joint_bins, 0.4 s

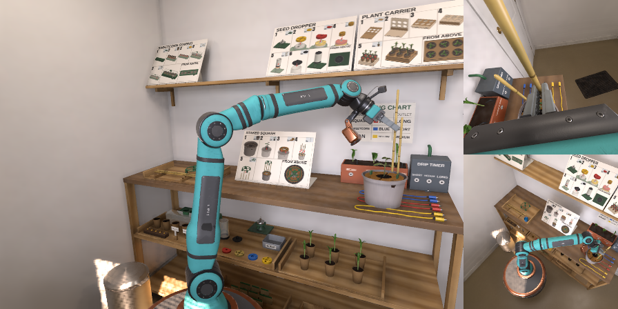R joints 48 3 81 -33 53 -137, 497 -637 333, 11 -78 -61, -99 -15 0, 6. Base. Camera -769 -604 501, 86 46 -22, 47 -88 -5

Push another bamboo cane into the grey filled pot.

128 128 132 127 124 130 1 128 128 128
